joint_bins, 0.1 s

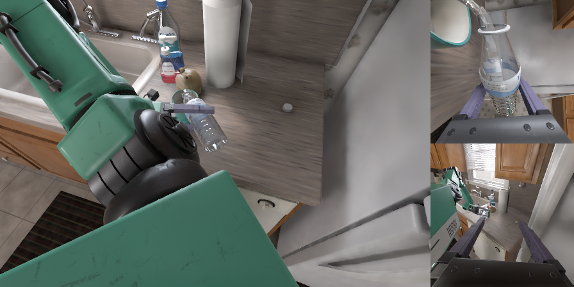R joints 18 35 15 127 -65 86 -31, 315 -79 369, 12 97 -19, 99 -12 -1, 80. L joints 34 120 -111 101 -130 -83 111, 238 395 125, 90 -43 -8, 7 -3 100, 61. Torso joints 829. Camera 85 65 541, 26 50 -82, 89 -46 0

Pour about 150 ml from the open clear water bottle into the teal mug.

128 128 128 128 128 128 128 255 128 129 128 129 128 130 124 162 128
